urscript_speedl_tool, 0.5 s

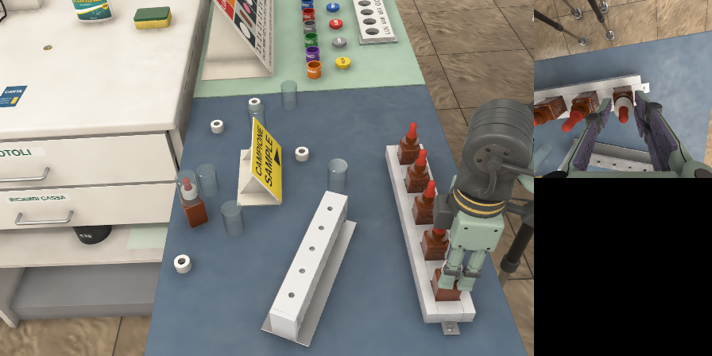R 227 622 412, 0 100 0, -17 0 -99, 37. Base. Camera 715, -6 71 70, 100 8 0

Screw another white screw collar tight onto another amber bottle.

speedl(in_tool([0.000, -0.001, -0.025, 0.00, 0.00, -0.08]), a=5)
rq_move(166)
set_base([0.000, 0.000, 0.000])
